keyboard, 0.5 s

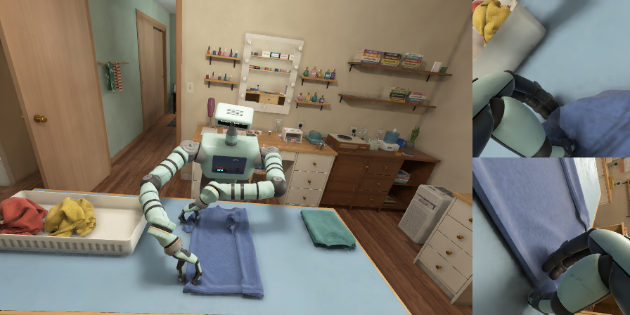R -89 700 498, 3 91 -42, 100 0 7, 25, tips 13 21 104, 17 59 105, 4 59 105. L -141 701 789, 0 100 0, 100 0 7, 34, tips 11 -16 104, 18 -63 105, 3 -63 105. Base. Camera 1514, 5 41 91, 99 -11 0

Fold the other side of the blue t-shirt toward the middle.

R> x10 thumb 0 2 0 index 0 -2 0 middle -1 -2 0 L> f1 x34 thumb 4 -39 -15 index -1 26 -8 middle 1 14 -4
